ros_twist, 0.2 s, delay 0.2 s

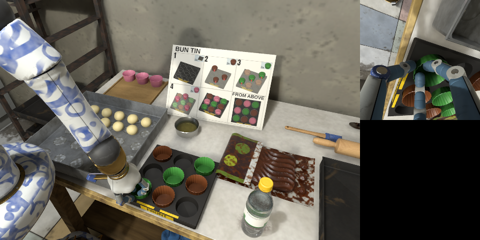R 256 -311 43, 22 -2 -97, 97 -10 23, 15, tips 0 -17 146, 13 7 147, -13 7 146. Base. Camera -77 -647 706, 68 35 -64, 44 -90 -3

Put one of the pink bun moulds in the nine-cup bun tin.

twist: {linear: {x: -0.006, y: 0.007, z: 0.092}, angular: {x: 0.00, y: 0.00, z: 0.00}}
gripper: {position: 0.016}
thumb: {thumb_x: 0.000, thumb_y: 0.000, thumb_z: 0.000}
index: {index_x: 0.000, index_y: 0.000, index_z: 0.000}
middle: {middle_x: 0.000, middle_y: 0.000, middle_z: 0.000}
cmd_vel: {linear: {x: 0.000, y: 0.000}, angular: {z: 0.00}}
